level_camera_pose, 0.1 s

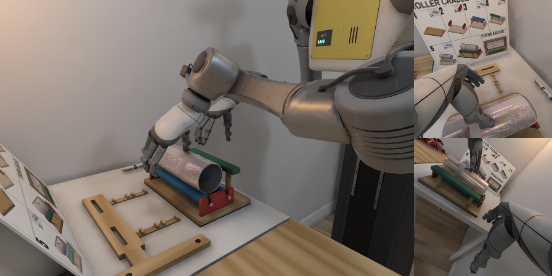R 35 270 894, -8 100 -6, -81 -10 -57, 104, tips 9 -10 133, 25 112 135, 7 113 135, -11 113 131. L -92 224 611, -7 87 48, 75 -27 60, 87, tips 10 -1 134, 25 -104 135, 7 -104 135, -11 -105 131. Base. Camera 351, 0 28 96, 100 -1 0
R509567474492600494419490443104t500500500i500500500m500500500r500500500 L477556403493587548575473560087t500500500i500500500m500500500r500500500 B500500500

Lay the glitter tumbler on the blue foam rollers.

L477557403492587548575474561071t501493501m500499500
